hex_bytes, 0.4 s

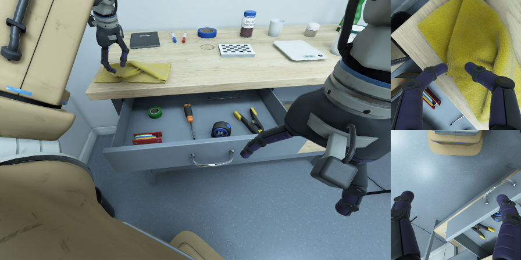R 147 237 121, 0 100 0, -79 0 62, 126, tips 0 -74 146, 0 74 147. L -282 286 578, -18 97 17, 47 -6 88, 26, tips 0 22 146, 0 -21 147. Camera 495, 0 74 68, 100 0 0

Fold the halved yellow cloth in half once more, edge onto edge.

8008008008008008000008008008008008008007FE7F480F73D7ED806C008008237F98007DC801
